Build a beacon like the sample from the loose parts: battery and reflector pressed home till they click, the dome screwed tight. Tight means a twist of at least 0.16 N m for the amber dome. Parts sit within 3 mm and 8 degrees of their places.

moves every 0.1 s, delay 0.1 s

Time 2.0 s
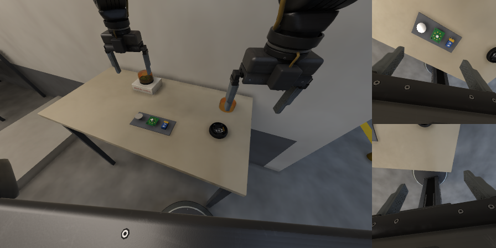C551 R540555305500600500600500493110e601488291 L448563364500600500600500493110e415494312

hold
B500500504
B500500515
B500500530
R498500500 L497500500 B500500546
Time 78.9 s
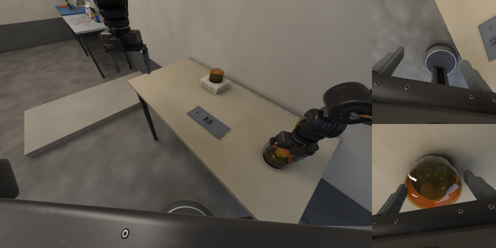C551 R599627308500600499595500468110e648546276 L448562364500600500600500493110e415493312

hold
R498498498501494500500e500495499
R499498499500483500500e500488500
R500498500500470500500e498481501
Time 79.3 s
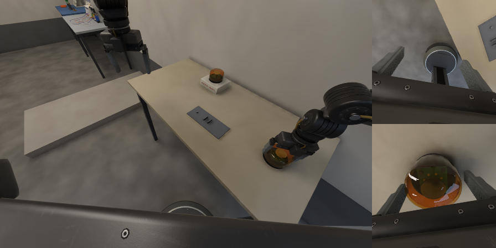C551 R599626308500600500596500470110e648545276 L448562364500600500600500493110e415493312

R499497500500460500500e495475503
R498496499500458500500e496476502
R499496498500463500500e498486500
R500498498500474500500
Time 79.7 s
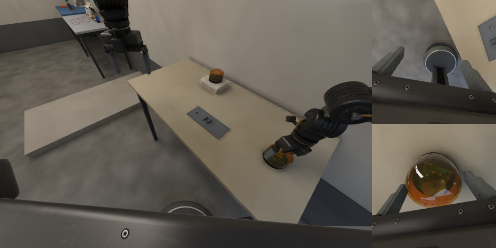C551 R599625307500600500597500525110e647537277 L448563364500600500600500493110e415494312

R500500499500487500500
R500500500
hold
hold
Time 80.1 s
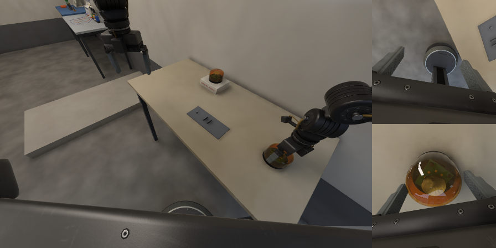C551 R598625307500600500591500542110e646536276 L448563364500600500600500493110e415494312

hold
hold
R500500500500500500460
R500500500500500500460
R500500500500500500460
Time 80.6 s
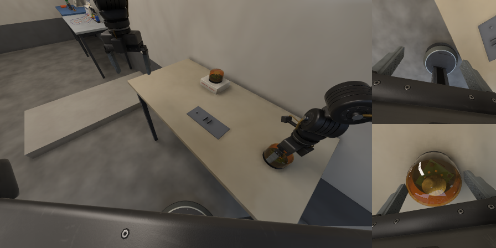C551 R599625307500600500591500542110e646536276 L448563364500600500600500493110e415494312

R500500500500500500460
R500500500500500500460
R500500500500500500490
R500502500500500500490
R500505500500500500490
R500507500500506500500
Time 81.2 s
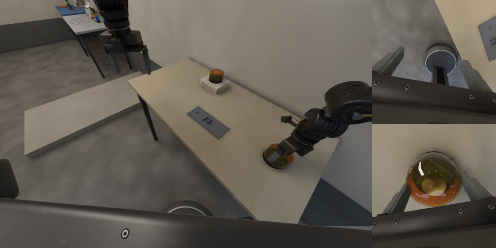C551 R599625307500600500591500542095e647536277 L448563364500600500600500493110e415494312

R500507500500516500500
R500507500500527500500
R500507500500536500500
R500507500500536500500e500502501
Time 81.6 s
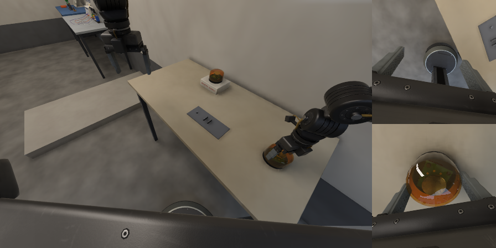C551 R599625308500600500599500517095e647537277 L448563364500600500600500493110e415494312

R500507500500529500500e500501501
R500507500500519500500e500501501
hold
hold
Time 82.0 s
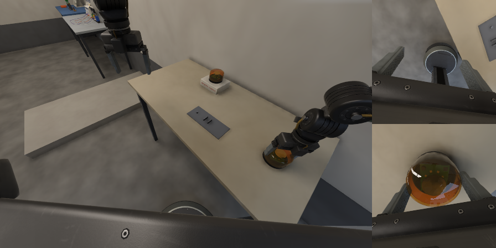C551 R599625308500600500599500484095e647536277 L448563364500600500600500493110e415494312

hold
R501507500500502500515
hold
hold
R501504500
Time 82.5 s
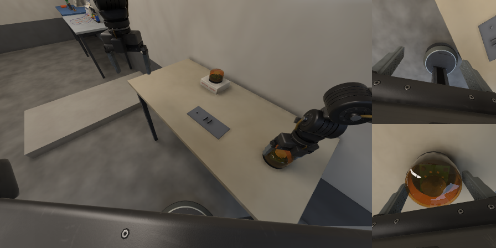C551 R599626307500600500598500483110e646536277 L448563364500600500600500493110e415494312

hold
hold
R500494499500498500500
R500486500500494500500
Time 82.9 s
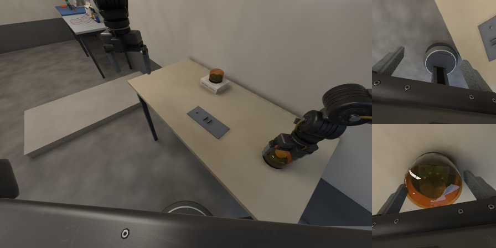C551 R599627307500600500598500482110e646537277 L448563364500600500600500493110e415494312

R500474501500490500500e498478495
R498463502500485500500e496470494
R493460507500482500500e491466499
R484465514500481500500e483466510
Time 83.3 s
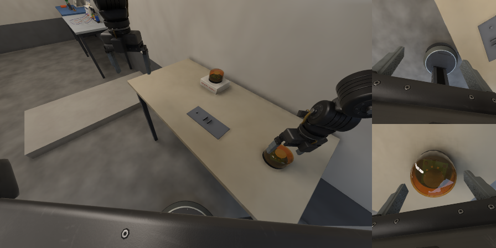C551 R598617307500600500600500495110e646530275 L448563364500600500600500493110e415494312

R477474522500481499500e476469521
R473481526499483500500e473477527
R473487524499486500500
R477490520500490500500
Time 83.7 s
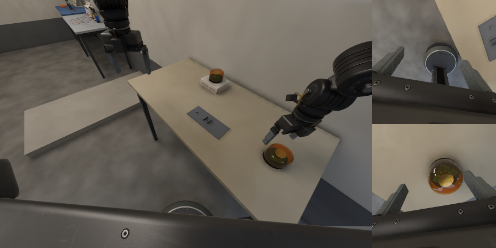C551 R591606315500600500598500521110e638518281 L448563364500600500600500493110e415494312

R485495511501494500500
hold
R499500501500499500500
hold
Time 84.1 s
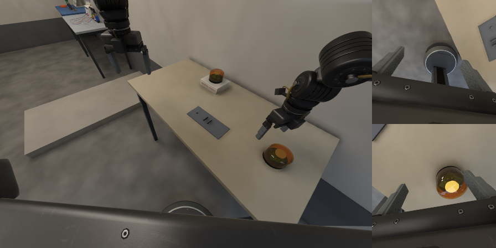C551 R584603320500600500595500531110e632515287 L448563364500600500600500493110e415494312

R500500500
hold
hold
hold
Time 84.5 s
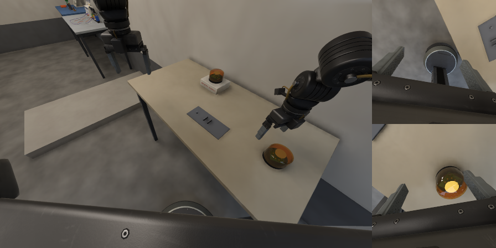C551 R584603320500600500595500531110e631515287 L448563364500600500600500493110e415494312

hold
hold
hold
hold
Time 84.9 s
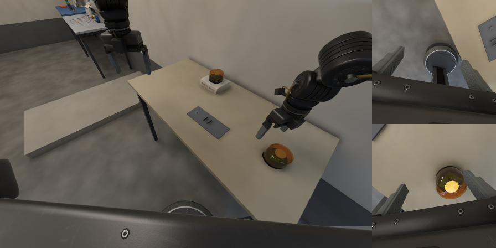C551 R584603320500600500595500531110e631515287 L448563364500600500600500493110e415494312

hold
hold
hold
hold
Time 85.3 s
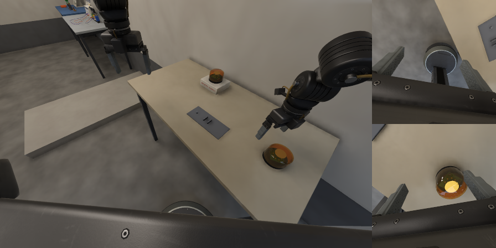C551 R584603320500600500595500531110e631515287 L448563364500600500600500493110e415494312

done
